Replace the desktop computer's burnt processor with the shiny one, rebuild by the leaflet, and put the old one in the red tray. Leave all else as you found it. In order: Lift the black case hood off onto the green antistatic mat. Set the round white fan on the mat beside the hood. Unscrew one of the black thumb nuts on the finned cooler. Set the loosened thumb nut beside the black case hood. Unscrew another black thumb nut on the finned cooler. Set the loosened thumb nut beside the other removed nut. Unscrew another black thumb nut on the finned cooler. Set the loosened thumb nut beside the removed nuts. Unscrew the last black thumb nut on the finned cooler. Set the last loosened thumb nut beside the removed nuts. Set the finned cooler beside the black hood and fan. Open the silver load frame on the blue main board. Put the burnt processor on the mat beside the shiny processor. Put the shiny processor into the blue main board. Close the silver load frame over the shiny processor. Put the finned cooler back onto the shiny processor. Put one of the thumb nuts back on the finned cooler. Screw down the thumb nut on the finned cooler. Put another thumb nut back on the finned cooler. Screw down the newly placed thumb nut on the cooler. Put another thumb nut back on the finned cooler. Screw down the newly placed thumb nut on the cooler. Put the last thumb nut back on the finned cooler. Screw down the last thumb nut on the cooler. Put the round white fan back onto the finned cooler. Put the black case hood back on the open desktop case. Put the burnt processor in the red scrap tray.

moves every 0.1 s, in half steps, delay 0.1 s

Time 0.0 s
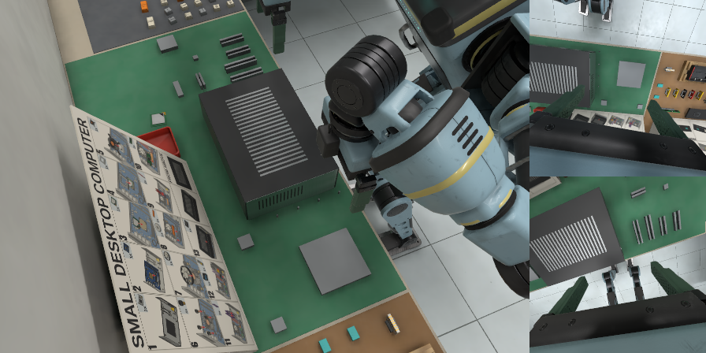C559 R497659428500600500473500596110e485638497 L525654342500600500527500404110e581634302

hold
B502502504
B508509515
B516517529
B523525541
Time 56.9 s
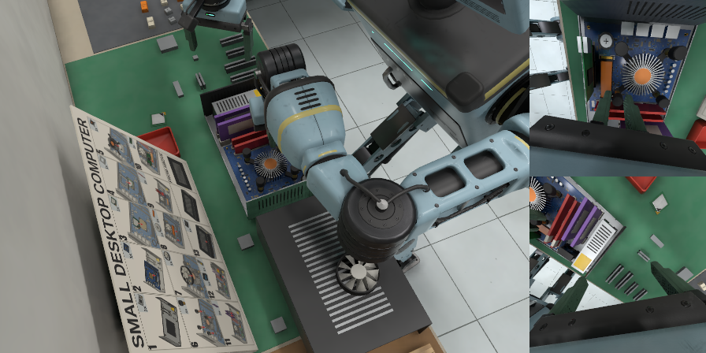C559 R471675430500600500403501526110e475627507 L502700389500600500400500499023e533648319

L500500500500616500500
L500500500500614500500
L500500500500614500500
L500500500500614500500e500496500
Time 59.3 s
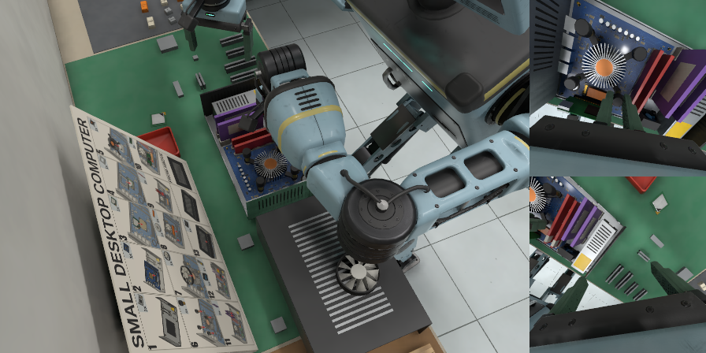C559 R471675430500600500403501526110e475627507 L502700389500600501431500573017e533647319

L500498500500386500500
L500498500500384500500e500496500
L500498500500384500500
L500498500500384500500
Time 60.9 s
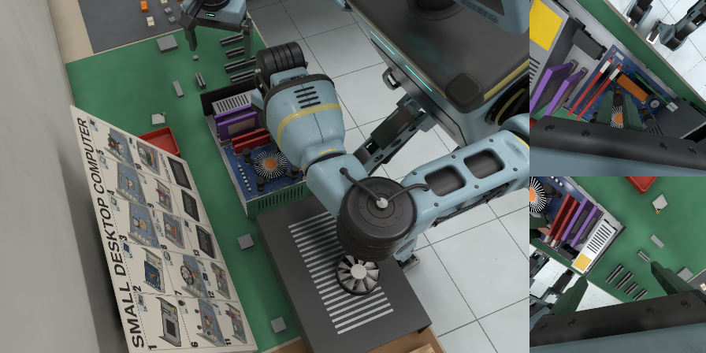C559 R471675430500600500403501526110e475627507 L502699389500600499587499451017e533647319

L500498500501432501500
hold
L500500500500496500500
hold
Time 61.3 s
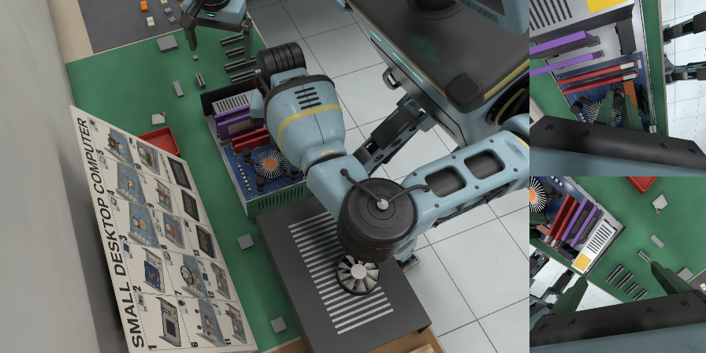C559 R471675430500600500403501526110e475627507 L502699389500600500599500490017e533647319

hold
hold
L501494499
L501486499500502500500
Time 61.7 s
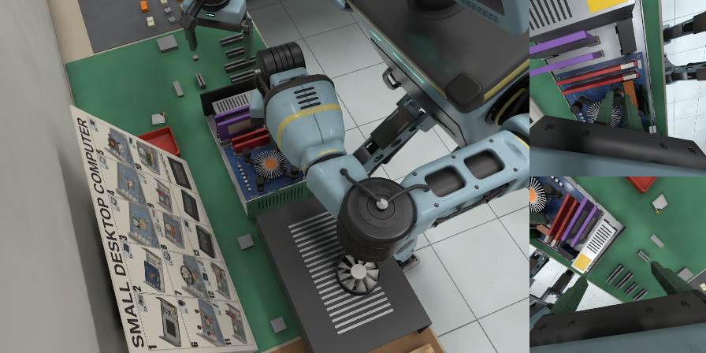C559 R471675430500600500403501526110e475627507 L502699389500600500600500490017e533647319

L500470500500514500500
L499454499500530500500
L499440486500560500500
L498438469500586500500e512468481
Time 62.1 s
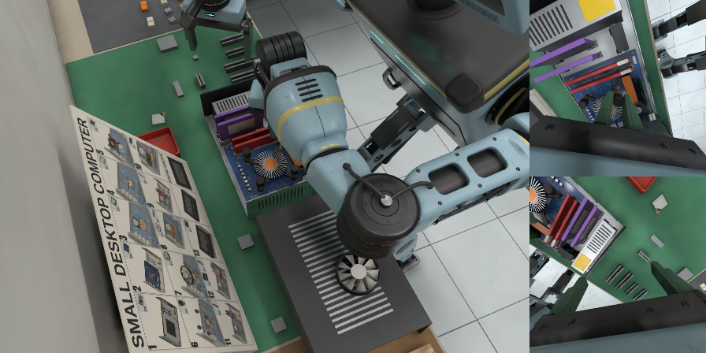C559 R471675430500600500403501526110e475627507 L502690388500600500594500466017e534643318

L498456455500600500500e520480466
L500480443500602500500e525498458
L501494433500602500500e530508452
L500500425499600499500e533506452
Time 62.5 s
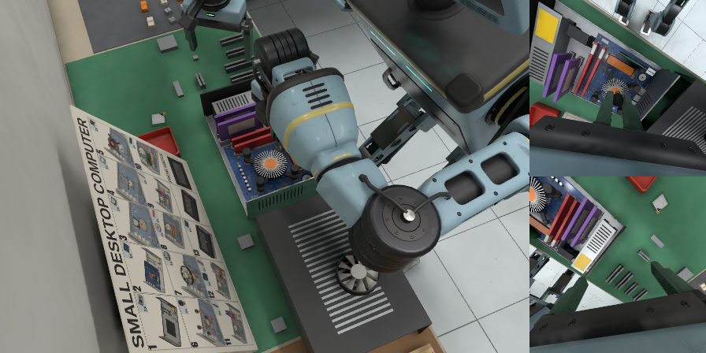C559 R471675430500600500403501526110e475627507 L502683376500600500546500411017e539641310

L497500422499596499500
L496500424500594500500
L496500424500594500500
L496500424499596501500
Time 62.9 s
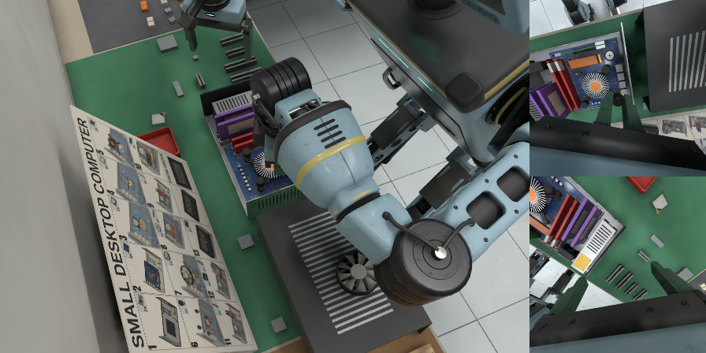C559 R471675430500600500403501526110e475627507 L501683360500600500477500403017e547643299

L496500429500596500500
L497500435499598499500e534500469
L495506439497590500500
L496512448499574501500
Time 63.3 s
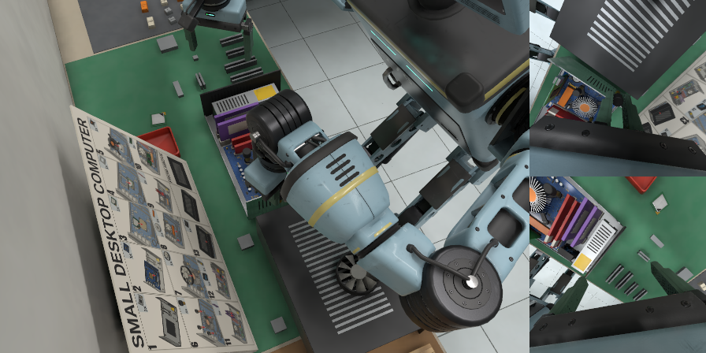C559 R471675430500600500403501526110e475627507 L501684345500600500420500440017e554644292

L498518463500554500500
L499520483500530500500
L500516497500512500500
L500508500
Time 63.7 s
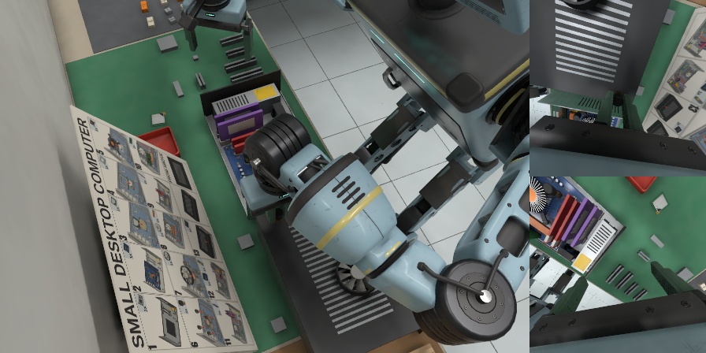C559 R471675430500600500403501526110e475627507 L500688340500600500407500463017e557647290

hold
L500502500
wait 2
L500502500500500500515
L500502500500500500509
hold
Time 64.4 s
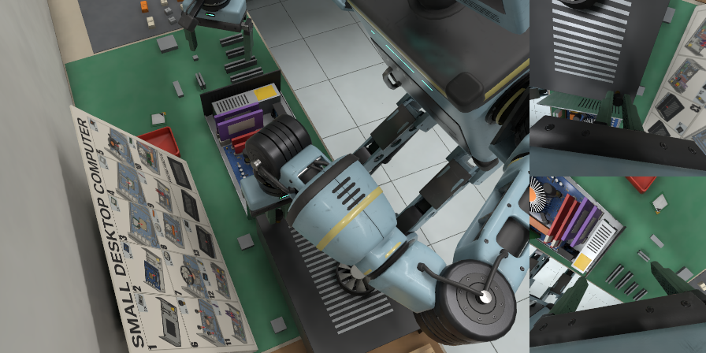C559 R471675430500600500403501526110e475627507 L500688340500600500407500463030e557647290

hold
L500490500500502500500
L500470500500508500500e500472500
L496458507500526500500e496450504
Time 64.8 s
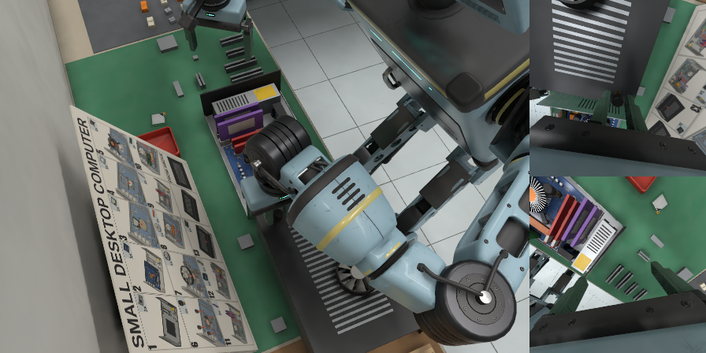C559 R471675430500600500403501526110e475627507 L500686340500600500407500464026e557645290

L491462525500554500500e485462514
L489476536500580500500e474482523
L488490537500594500500e473494524
L486496539500598500500
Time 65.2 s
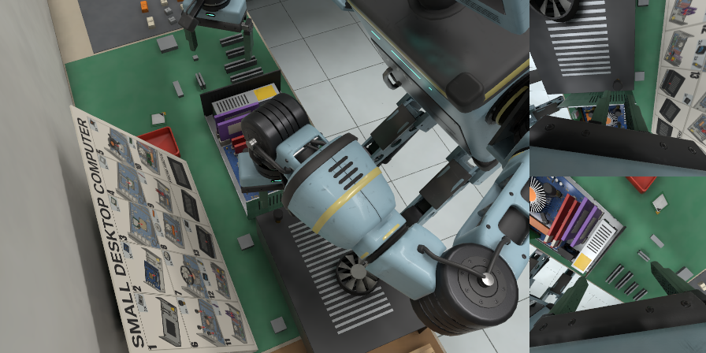C559 R471675430500600500403500526110e475627507 L498680346500600500400500509026e553640294

L484500542500600500500
L483502546500600500500
L484504545500600500500
L487508542499600501500e475502528
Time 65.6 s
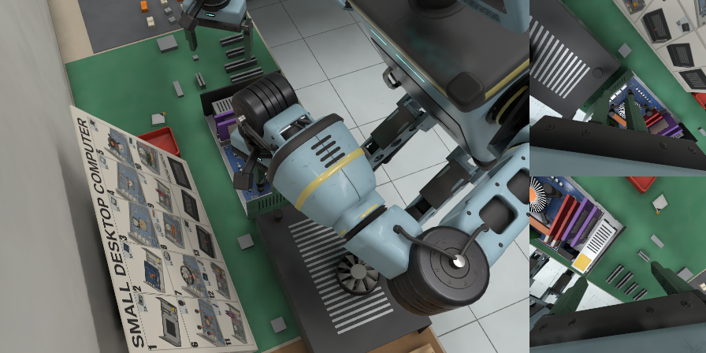C559 R471675430500600500403501526110e475627507 L495680355500600500433500574026e546641301

L489514536500600500500e480506522
L490522532500602500500e484514518
L492534527501602501500e487520515
L493542520501594501500e491522513
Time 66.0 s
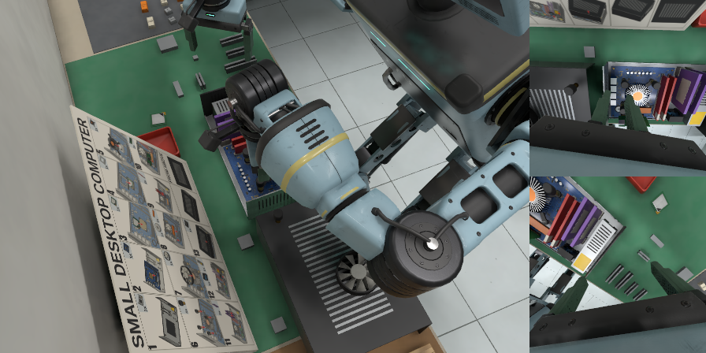C559 R471675430500600500403500526110e475628507 L493683363500600500501500600026e542643305

L496544510500582500500e495524509
L499534504500560500500e499518501
L501520501500528500500
hold
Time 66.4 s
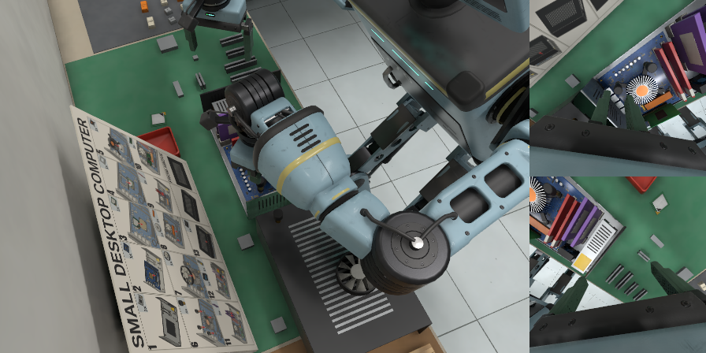C559 R471675430501600500403501526110e475627507 L492692365501600500551500586026e541647306

hold
L500500500500500500500
hold
hold
L500520500500500500505
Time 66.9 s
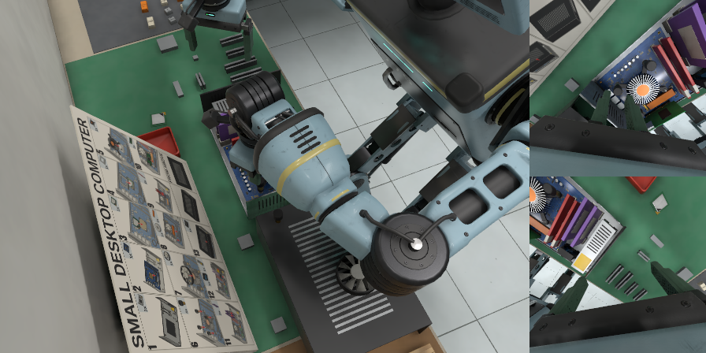C559 R471675430500600500403501526110e475627507 L492692365500600500552500585026e541647306

L499538499
L499542499500500500497
L500534500
L500520500
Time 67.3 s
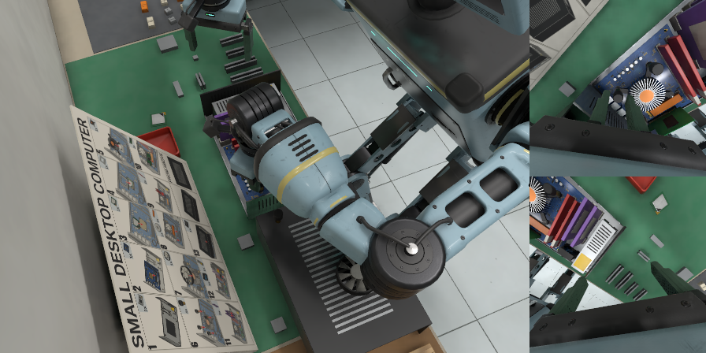C559 R471675430500600500403501526110e475627507 L492699365500600500552500585028e541652306

hold
hold
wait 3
L500500500500490500483
L500500500500474500500
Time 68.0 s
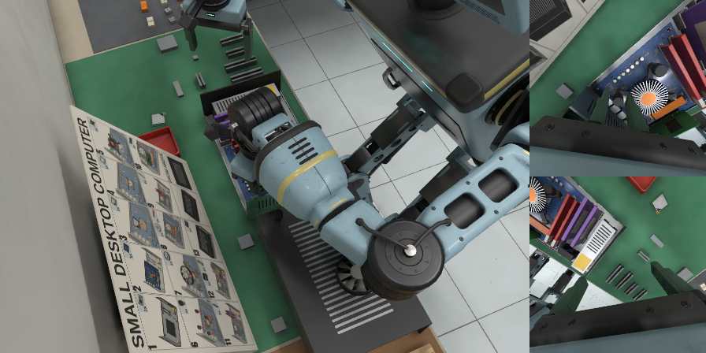C559 R471675430500600500403501526110e475627507 L492700365500600500551500586028e541652306

L500500500500440500500
L500500500500406500500e500502500
L500500500500386500500
L499500499500380500500
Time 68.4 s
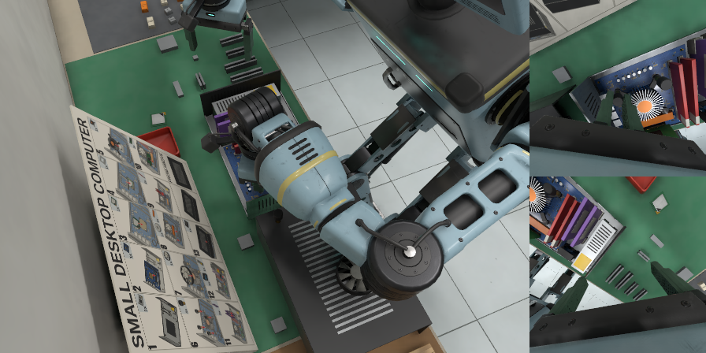C559 R471675430500600500403501526110e475627507 L492700365500600500502500600017e541653306

L499500499500378500500e500502500
L499500499500380500500
L499500499500380500500
L499500499500378500500
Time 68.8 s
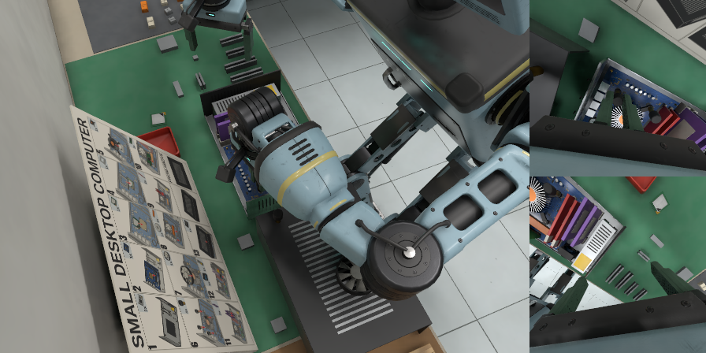C559 R471675430500600500403501526110e475627507 L492700365500600500424500565017e541654306

L499500499500380500500
L499500499500384500500e500502500
L499500499500384500500
L499500499500380500500
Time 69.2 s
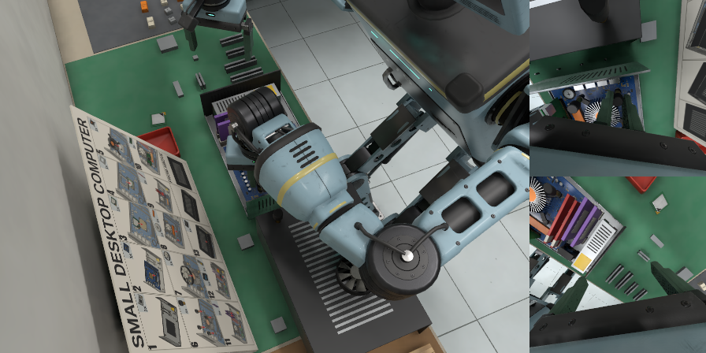C559 R471675430500600500403501526110e475627507 L492700365500600500401500483017e541656307

L499500499500378500500
L499500499500380500500
L499500499500380500500e500508503
L499500499500380500500
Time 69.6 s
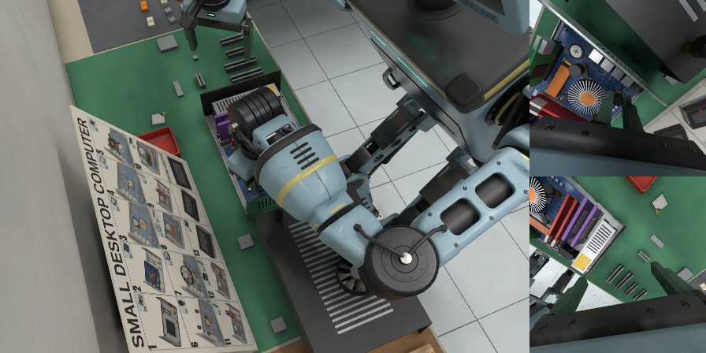C559 R471675430500600500403500526110e475627507 L492700365500600500442500418017e541658307

L500500500500378500500
L500500500500378500500e500510503
L500502500500378500500
L500502500500378500500
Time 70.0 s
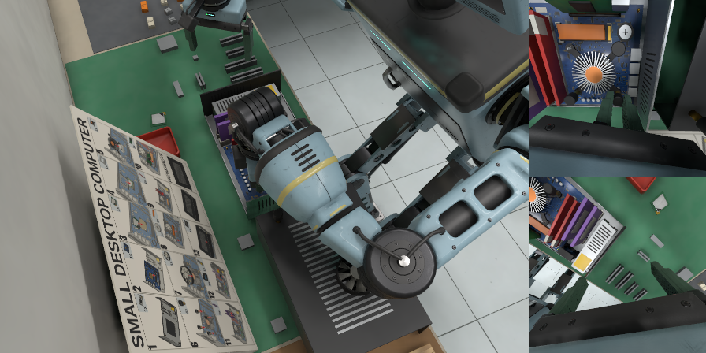C559 R471675430500600500403501526110e475627507 L492700365500600500538500408017e542661308

L500502500500380500500
L499502501500380500500e499512504
L499502501500380500500
L499502501500382500500
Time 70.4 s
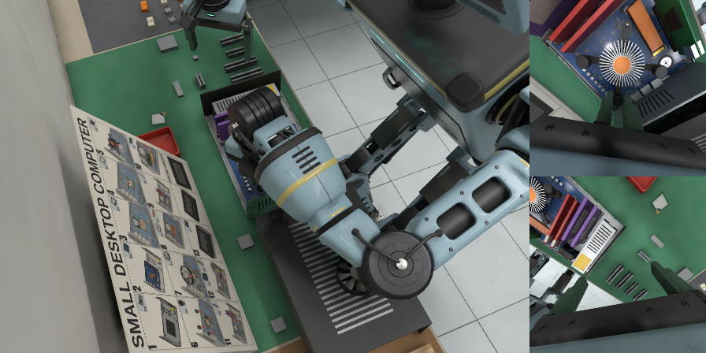C559 R472675430500600500403501526110e475627507 L492700365500600500596500472017e541664309

L499502501500422500500
L499502501500468500500
hold
hold
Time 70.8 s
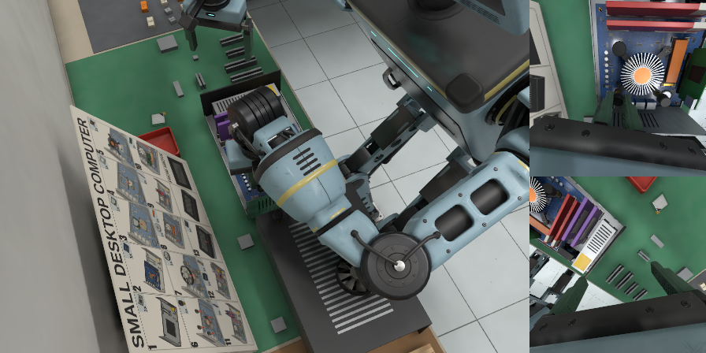C559 R472675430500600500403500526110e475627507 L492700365500600500598500519017e541666310

L500500500500500500500
hold
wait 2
L499500501500502500515
L499500501500510500507e500486494
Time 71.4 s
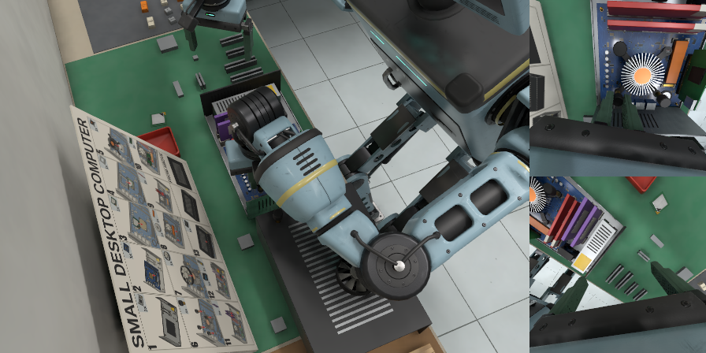C559 R471675430500600500403501526110e475627507 L492700365500600500598500519017e541666310

L500500500500526500500e498466490
L500500500500562500500e499432480
L500500500500598500500e499432483
L500500500501616499500
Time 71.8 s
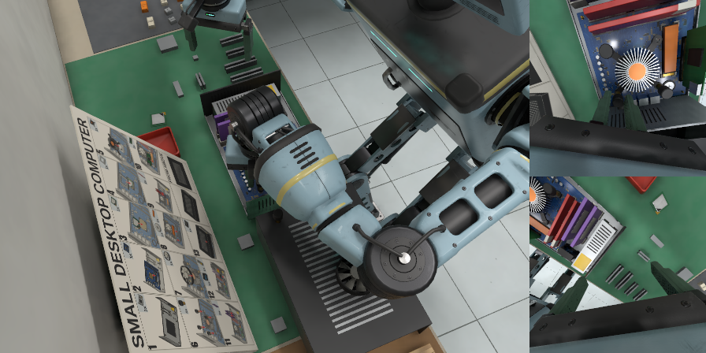C559 R471675430500600500403501526110e475628507 L492700365500600499597500475024e541655307

L500500500501620499500
L500500500500620500500e501492499
L500500500500616500500
L500500500500618500500
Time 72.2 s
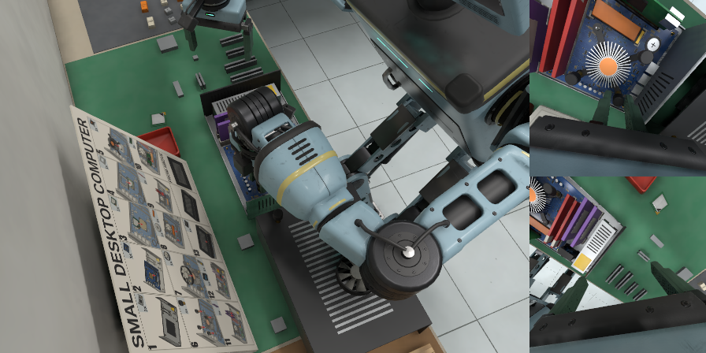C559 R471675430500600500403500526110e475627507 L492700365500600500543500410024e541653307

L500502500500618500500
L499500499500618500500e501488496
L499500499500616500500
L500498500500616500500
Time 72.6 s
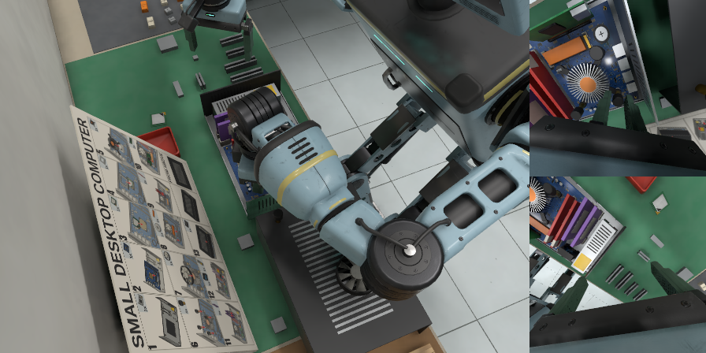C559 R471675430500600500403501526110e475628507 L492700365500600500468500405024e541652306

L500498500500614500500
L500500500500616500500
L501500499500616500500e500492500
L500500500500616500500
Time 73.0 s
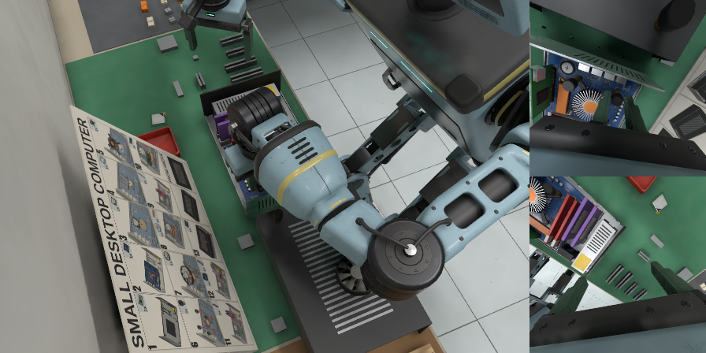C559 R471675430500600500403501526110e475628507 L492700365500600500408500461024e541652306

L500500500500618500500
L500502500500618500500e499494501
L500500500499616501500
L500498500499614501500
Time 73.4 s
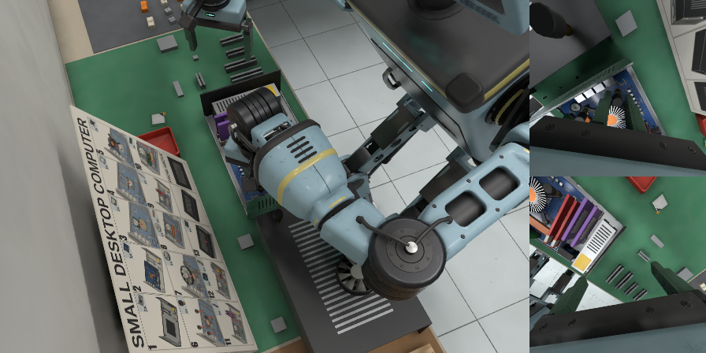C559 R471675430500600500403501526110e475627507 L492700365500600500416500555024e541650306

L500500500500616500500
L499500501500616500500e499496501
L500500500500618500500
L500498500500618500500
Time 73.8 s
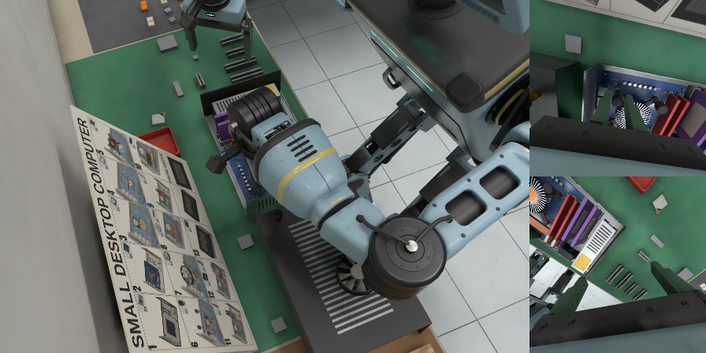C559 R471675430500600500403501526110e475627507 L491700365500600500488500599024e541650306

L500500500500616500500e499496501
L499500501500598500500
L500500500500554500500
hold
